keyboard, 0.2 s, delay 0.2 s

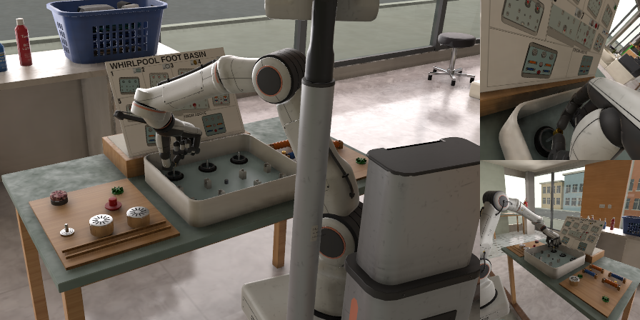R -180 707 1479, 3 100 7, 40 -8 91, 0, tips 24 50 154, 27 80 157, 9 63 90, -15 60 80, -31 60 73. Base. Camera 754, 1 42 91, 100 -2 0

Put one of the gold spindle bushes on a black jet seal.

> f5 s1
